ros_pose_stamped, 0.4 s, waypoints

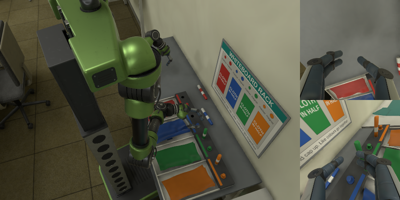R 422 -185 129, 52 -74 -42, -85 -46 -26, 30, tips 0 -24 145, 12 22 146, -12 23 146. L 486 339 137, 0 0 -100, 76 -65 0, 35, tips 0 27 146, 12 -26 147, -12 -25 146. Base. Camera -95 -694 1227, 25 57 -78, 88 -46 -6
right_pose: {position: {x: 0.4215, y: -0.1850, z: 0.1293}, orientation: {x: 0.685, y: -0.490, z: 0.510, w: 0.177}}
right_gripper: {position: 0.0296}
right_thumb: {thumb_x: 0.0000, thumb_y: -0.0241, thumb_z: 0.1454}
right_index: {index_x: 0.0115, index_y: 0.0224, index_z: 0.1461}
right_middle: {middle_x: -0.0115, middle_y: 0.0229, middle_z: 0.1462}
left_pose: {position: {x: 0.4863, y: 0.3385, z: 0.1374}, orientation: {x: 0.909, y: 0.418, z: -0.001, w: 0.001}}
left_gripper: {position: 0.0354}
left_thumb: {thumb_x: 0.0000, thumb_y: 0.0268, thumb_z: 0.1456}
left_index: {index_x: 0.0115, index_y: -0.0259, index_z: 0.1466}
left_middle: {middle_x: -0.0115, middle_y: -0.0255, middle_z: 0.1464}
base: {forward: 0.0000, left: 0.0000, turn_left: 0.000}

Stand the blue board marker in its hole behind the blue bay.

right_pose: {position: {x: 0.4767, y: -0.1608, z: 0.1181}, orientation: {x: 0.672, y: -0.661, z: 0.318, w: 0.101}}
right_gripper: {position: 0.0298}
right_thumb: {thumb_x: 0.0000, thumb_y: -0.0236, thumb_z: 0.1453}
right_index: {index_x: 0.0115, index_y: 0.0221, index_z: 0.1461}
right_middle: {middle_x: -0.0115, middle_y: 0.0230, middle_z: 0.1461}
left_pose: {position: {x: 0.4863, y: 0.3384, z: 0.1375}, orientation: {x: 0.909, y: 0.417, z: -0.002, w: 0.002}}
left_gripper: {position: 0.0350}
left_thumb: {thumb_x: 0.0000, thumb_y: 0.0269, thumb_z: 0.1456}
left_index: {index_x: 0.0115, index_y: -0.0263, index_z: 0.1466}
left_middle: {middle_x: -0.0115, middle_y: -0.0259, middle_z: 0.1463}
base: {forward: 0.0001, left: 0.0000, turn_left: 0.000}
